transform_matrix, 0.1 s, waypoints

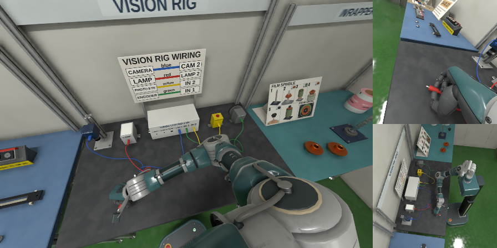R 353 168 14, -18 20 -96, 74 68 0, 2, tips 18 34 106, 18 57 108, 6 44 68, -10 41 61, -21 40 55. Base. Camera 121 -38 713, 57 -30 -77, -47 -88 0
matrix: -0.653 0.737 -0.178 0.353 0.710 0.676 0.197 0.168 0.265 0.002 -0.964 0.014; gripper: 0.002; thumb: 0.018 0.034 0.106; index: 0.018 0.057 0.108; middle: 0.006 0.044 0.068; ring: -0.010 0.041 0.061; little: -0.021 0.040 0.055
base: 0.000 0.000 0.000

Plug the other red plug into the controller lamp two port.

matrix: -0.645 0.743 -0.177 0.353 0.716 0.669 0.199 0.166 0.266 0.002 -0.964 0.021; gripper: 0.000; thumb: 0.018 0.035 0.105; index: 0.018 0.055 0.107; ring: -0.010 0.041 0.060; little: -0.021 0.040 0.054
